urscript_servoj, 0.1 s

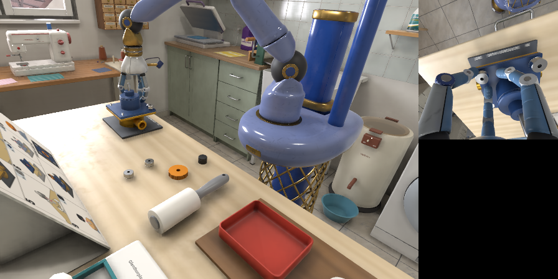R joints 51 36 4 88 -3 56 -90, 404 -386 86, 0 0 -100, 72 69 0, 38, tips 0 -29 148, 22 13 146, -23 13 147. Torso joints 558. Base. Camera 801 448 410, -60 -64 -48, -75 65 6
servoj([0.8875, 0.6344, 0.0655, 1.5307, -0.0480, 0.9785, -1.5683])
rq_move(187)
set_thumb([0.000, -0.029, 0.148])
set_index([0.022, 0.013, 0.146])
set_middle([-0.023, 0.013, 0.147])
set_torso([0.558])
set_base([0.000, 0.000, 0.0000])

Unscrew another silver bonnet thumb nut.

servoj([0.8860, 0.6497, 0.0667, 1.5033, -0.0477, 0.9886, -1.5697])
rq_move(192)
set_thumb([0.000, -0.024, 0.146])
set_middle([-0.023, 0.013, 0.146])
set_base([0.000, 0.000, 0.0005])
